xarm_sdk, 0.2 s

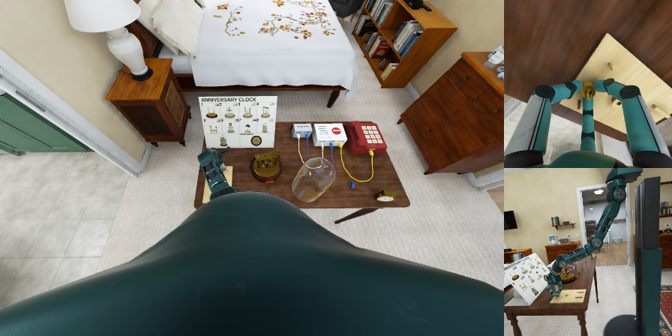R 547 170 29, 0 -1 -100, -100 -3 0, 20, tips 0 -18 152, 16 9 152, -15 9 152. Base. Head -3 62. Camera 94 -3 882, 46 -2 -89, -5 -100 0
arm.set_servo_cartesian([547.2, 170.4, 28.7, 179.9, -0.3, -88.1])
arm.set_gripper_position(113)
arm.move_thumb(0.0, -18.4, 152.5)
arm.move_index(16.1, 9.3, 152.2)
arm.move_middle(-15.1, 8.7, 152.5)
base.move(0.0, 0.0, 0.0)
head.move(-3.0, 62.4)

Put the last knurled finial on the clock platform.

arm.set_servo_cartesian([547.7, 170.4, 51.2, 180.0, -0.3, -88.1])
arm.set_gripper_position(26)
arm.move_thumb(0.0, -11.2, 149.3)
arm.move_index(7.0, 4.1, 147.6)
arm.move_middle(-7.3, 3.8, 149.0)
